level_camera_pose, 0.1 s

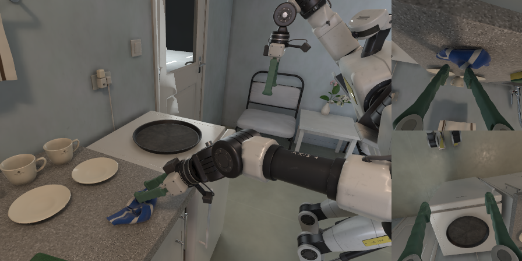R 296 232 856, 0 100 0, -41 0 -91, 124. L -123 445 495, -73 62 27, -34 0 -94, 34. Camera 1412, 2 45 89, 100 -4 0
R574558464500600500459500409124 L469611374427562527466500406034

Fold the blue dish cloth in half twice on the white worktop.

L472607373427563527465500406044
